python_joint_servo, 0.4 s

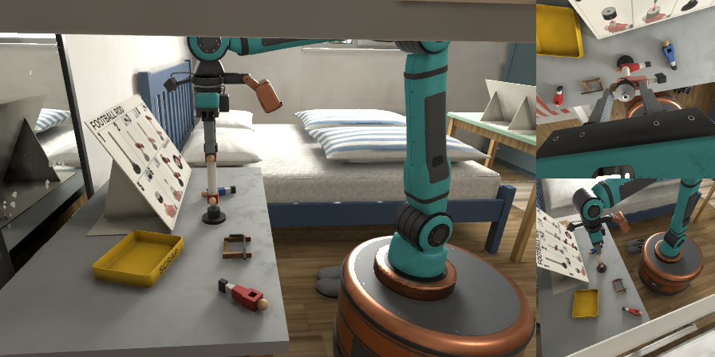R joints -25 7 92 0 81 -167, 672 282 197, 0 0 -100, 21 -98 0, 46. Camera 451 1026 414, 11 -92 -37, -99 -12 2
arm.servo_j([-0.432, 0.129, 1.598, 0.002, 1.411, -2.920])
arm.gripper.move(0.046)

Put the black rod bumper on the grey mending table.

arm.servo_j([-0.432, 0.130, 1.601, 0.001, 1.408, -2.919])
arm.gripper.move(0.000)
